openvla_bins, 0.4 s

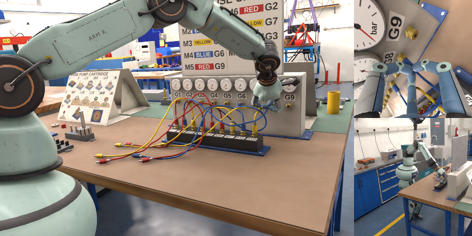R 333 -37 1032, 29 57 77, -48 78 -41, 3, tips 0 -9 130, 10 2 134, -9 2 134. Base. Camera 1179, -9 -96 -25

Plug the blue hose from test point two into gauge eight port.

128 128 128 128 128 128 44 128 120 130 138 134 130 118 134 130 128 128 128
